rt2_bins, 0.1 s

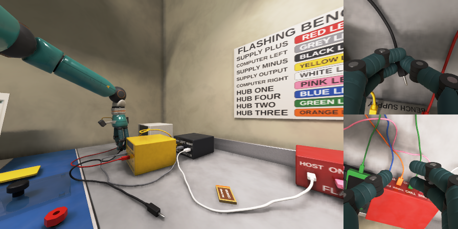R 448 -194 213, 0 0 -100, -21 98 0, 21, tips 0 -19 146, 12 19 147, -12 19 147. L 457 547 41, 6 0 -100, 8 100 0, 0, tips 0 8 144, 12 -2 143, -12 -11 147. Base. Head 36 0. Camera 172 53 187, 81 59 0, 59 -81 0

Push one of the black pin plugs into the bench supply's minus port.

0 128 128 128 128 128 128 212 128 128 128 128 128 128 128 128 128 128 128 125 127 130 129 255 128 128 128 128 128 128 128 128 128 128 128 128 128 128
